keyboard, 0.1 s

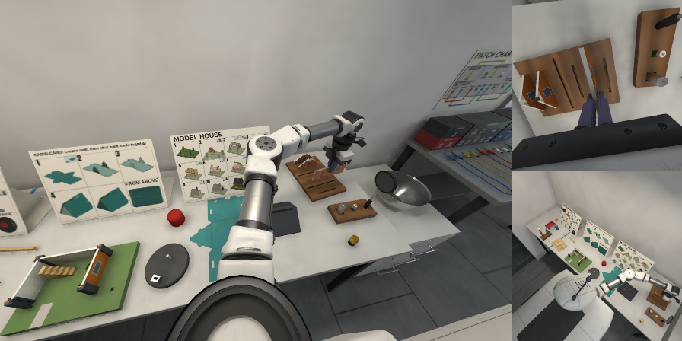R 328 519 539, 0 100 1, 34 1 -94, 5. Base. Camera 651, 0 70 71, 100 0 0

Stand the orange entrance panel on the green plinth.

> d3 r8 s12 x5
